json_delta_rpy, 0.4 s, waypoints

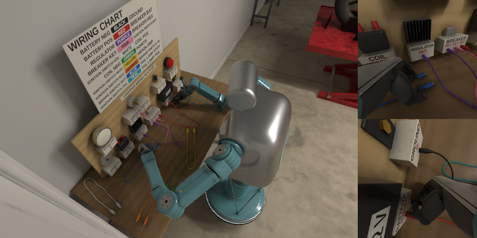R 613 -164 856, 64 63 -44, 1 -58 -82, 1, tips 19 34 106, 19 56 109, 6 45 63. L 552 227 830, 0 -57 -82, -100 0 0, 11, tips 18 -29 106, 18 -65 107, 6 -44 74. Base. Camera 15 678 1927, 35 -52 -78, -87 -49 -6

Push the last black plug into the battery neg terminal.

{"right": {"position": {"x": 3.6, "y": 0.7, "z": -0.5}, "rotation": {"roll": 0.0, "pitch": 0.0, "yaw": -0.1}, "grip": 0.00, "thumb": {"thumb_x": 1.6, "thumb_y": 8.0, "thumb_z": -3.0}, "index": {"index_x": 1.0, "index_y": -6.9, "index_z": -3.9}, "middle": {"middle_x": 0.0, "middle_y": 0.0, "middle_z": -0.1}}, "left": {"position": {"x": 0.1, "y": -0.1, "z": 0.0}, "thumb": {"thumb_x": 0.1, "thumb_y": 0.1, "thumb_z": 0.0}, "index": {"index_x": 0.0, "index_y": 0.2, "index_z": -0.1}, "middle": {"middle_x": 0.0, "middle_y": -0.1, "middle_z": 0.2}}}
